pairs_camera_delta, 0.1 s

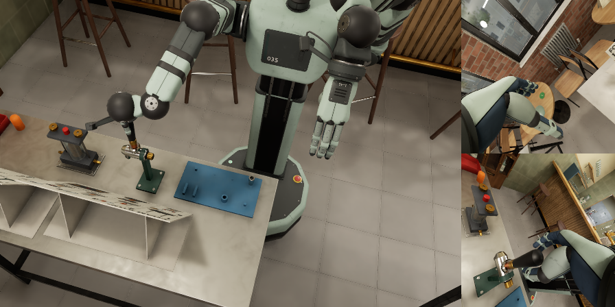R -288 -82 1058, -5 57 82, -22 -81 55, 42, tips 11 12 104, 21 67 105, 6 67 105, -9 35 52. L 173 -42 737, -4 57 82, 27 -79 56, 81, tips 13 10 103, 18 -89 104, 3 -89 105, -11 -90 102. Base. Camera 1126, 4 -57 -82

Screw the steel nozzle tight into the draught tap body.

R: position x=+0 y=+0 z=+0 grip=-1 thumb thumb_x=+1 thumb_y=+0 thumb_z=+0 index index_x=-1 index_y=-1 index_z=+0 middle middle_x=+0 middle_y=+0 middle_z=+0 ring ring_x=+0 ring_y=-1 ring_z=+4 | L: position x=+0 y=+0 z=+0 rotation rx=+0.0 ry=+0.0 rz=+0.0 | base forward=+0 left=+0 turn_left=+0.0
